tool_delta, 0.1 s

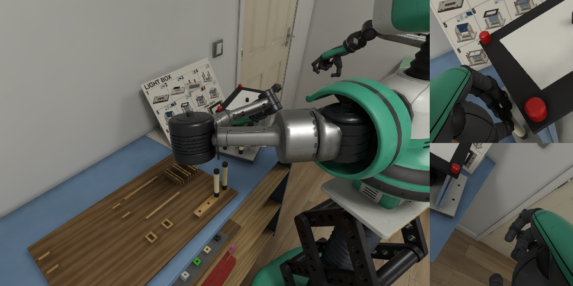R 465 413 1011, 0 100 0, -77 0 64, 30, tips 16 16 107, 16 78 108, 7 43 74, -10 40 66, -21 39 60. L 103 532 780, 10 97 24, 85 4 -53, 9, tips 15 -34 124, 24 -59 125, 6 -57 125, -10 -43 56, -22 -42 51. Base. Camera 1554, 0 60 80, 100 1 0

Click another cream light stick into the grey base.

R500501500500500500501t500500500i500500499m500500500r500500500l501500499 L498500505500500500491t502479492i498510497m499512494r500500500l500500500 B500500500
